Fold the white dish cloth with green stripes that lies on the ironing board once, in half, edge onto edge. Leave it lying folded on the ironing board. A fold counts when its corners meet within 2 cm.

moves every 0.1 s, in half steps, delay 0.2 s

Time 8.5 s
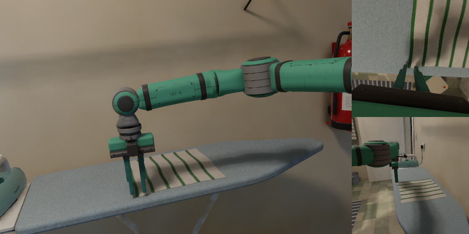C515 R460615472500600500599500517025e556536475

R500502500
R497508501
R497512501
R499510502
R499510504
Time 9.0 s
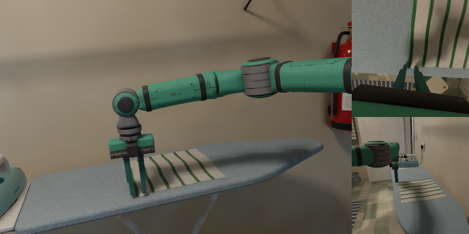C515 R460617472500600500598500517025e556537475

R499510504
R499510502
R499510504
R500500500
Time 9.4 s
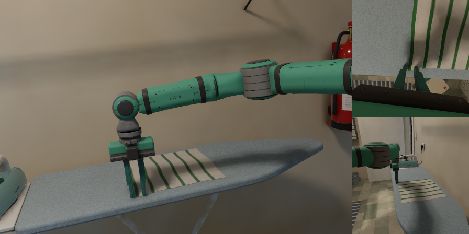C515 R459619473500600500598500517025e556538475

hold
hold
hold
hold
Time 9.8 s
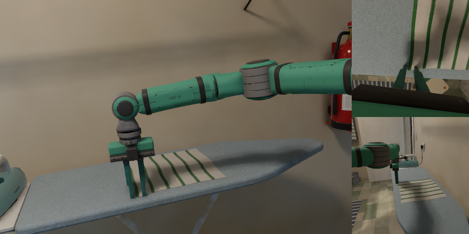C515 R459619473500600500598500517025e555538475

hold
R500502500
R500504500
R504506501
R508506503499500502492
R510506501
R510506501500500500491
R512506502
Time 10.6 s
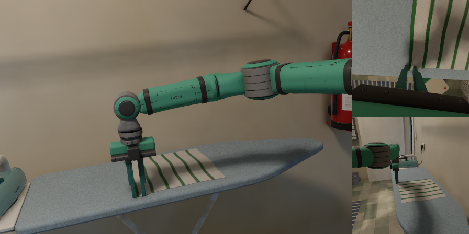C515 R460619473499600500598501517016e557538476

R510506501498500499495
R509506503
R506506502
hold
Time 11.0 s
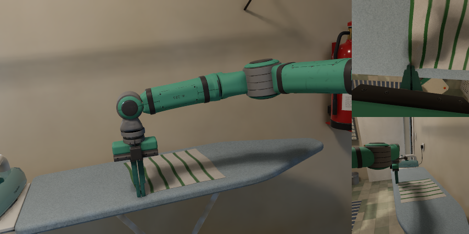C515 R462619473500600500598500518002e558538477

hold
R512496502
R523484506
R533468509
R544458513500498500500
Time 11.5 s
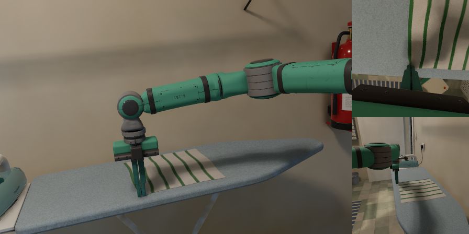C515 R463618473500600500598500517002e561537478

R560448516500496500500
R573440521498494499500
R583438522499494497500
R587444524499496497500
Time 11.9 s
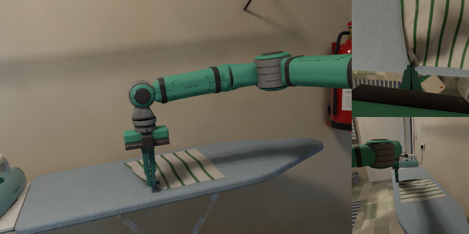C515 R472610476499600501598501519002e569533484

R591464523499496497500
R595490526498494499500
R595520526498494499500
R593544526499496497500
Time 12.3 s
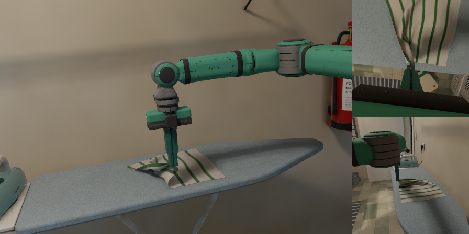C515 R493599482500600500597500523002e593526493

R589554524501496498500
R585554523500494500500
R575546522
R564540518e561526502
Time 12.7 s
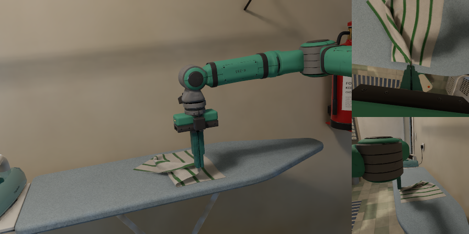C515 R511607487500600500597500526002e607530496

R549530513501498498500e545522499
R535522510
R519512507
R506506502
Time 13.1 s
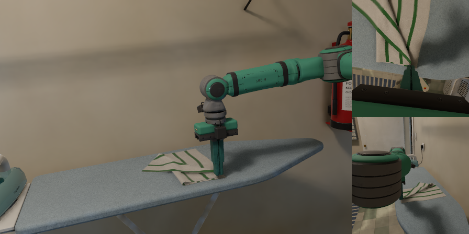C515 R526616491500600500596500529002e623536496

hold
hold
R500500500
hold
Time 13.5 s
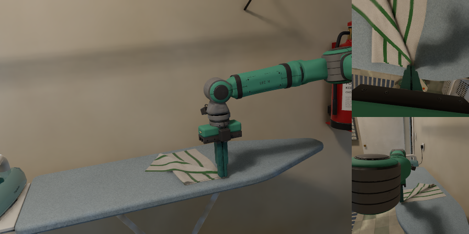C515 R527617492500600500596500529002e623536496

R500500500500500500523
hold
hold
hold
R500498500500500500525
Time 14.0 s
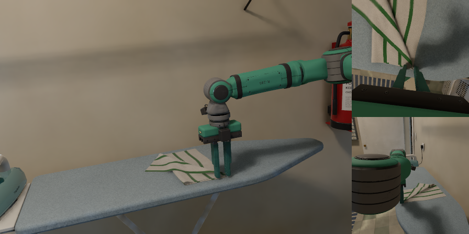C515 R527617492500600500596500529025e623536496

R497484501
R493466502
R480452510499492502500
R464446517501484503500
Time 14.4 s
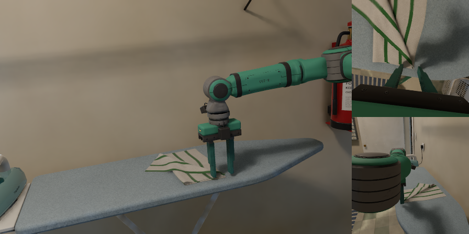C515 R526614492500600500596500529050e623534496

R445448525502478501500
R428454530504472501500
R418466535503470503500
R415476538503470503500
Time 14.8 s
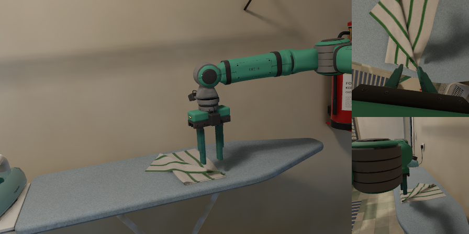C515 R515603497499600501590500544050e613528496

R413486538505468504500
R410492539505468504500
R410500541505470504500
R410504539505470504500
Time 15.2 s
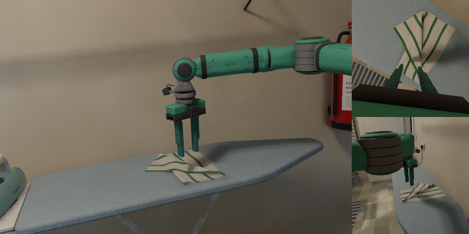C515 R499599504497600502579501561050e600527495

R412512540507468504500
R413518538507470504500
R420524536505472504500
R429528533505474504500
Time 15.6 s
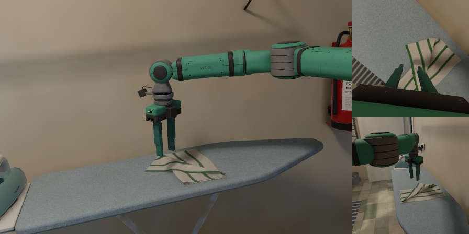C515 R477601513494600504560501580050e575528487

R447530526505482504500
R462526519503490503500
R481516512
R494508504
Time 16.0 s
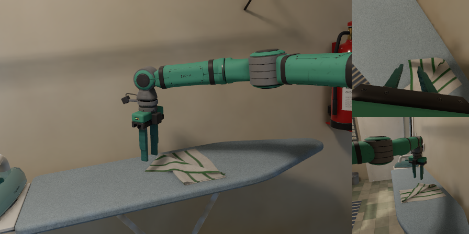C515 R465606518491600504549501587050e563532480

R499504502
R500502500502500501500
R500500500
hold
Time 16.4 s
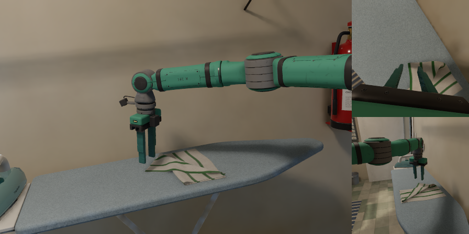C515 R464608519491599505548500588050e559533478

R500502500502498501475
R499516502504494508500
R497530503507488515500
R499534504508484520500
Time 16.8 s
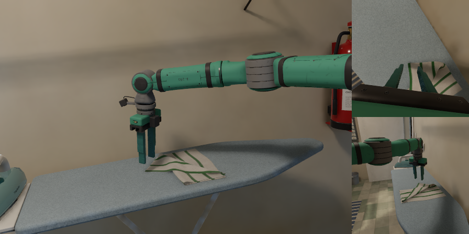C515 R463609519490599506547500588033e560533478

R497532501508484520500
R499530502506490515500
R498524499502494507500
R500514500
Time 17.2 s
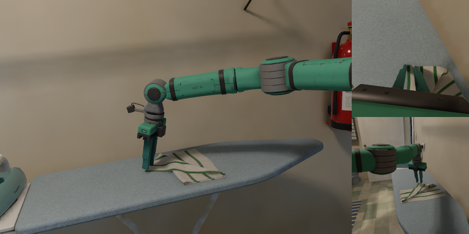C515 R463617519475596510537500593025e573539485

hold
R501506503
R502506507500500500492
R501506509
R502506507500500500492
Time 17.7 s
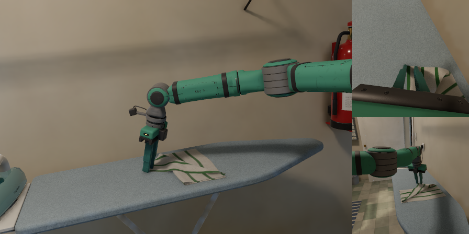C515 R463618519474596510536500593025e574540485

R503506510
R501506509500500500495
R503506510
hold
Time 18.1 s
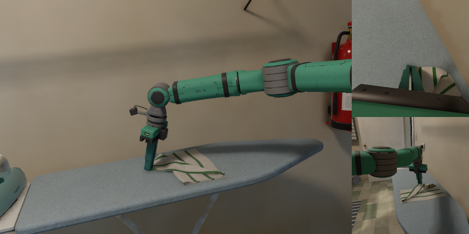C515 R464618521474596510536500593002e574540485

R502506505
hold
hold
hold
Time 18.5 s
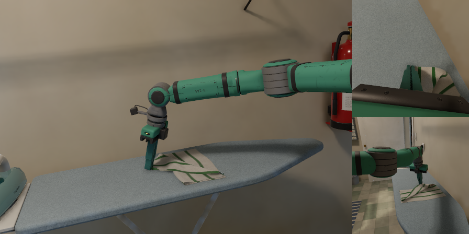C515 R464618522474596510536500593002e574540485

R506496506
R513482513500502500500
R519466517500508500500
R528456522498516499500
R540446533498524499500
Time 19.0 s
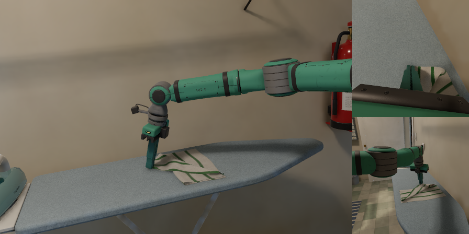C515 R465616524474596510537500593002e576538487

R548440540498530499500
R554436546498534499500e535468514
R556440547499534497500
R560460552501534498500
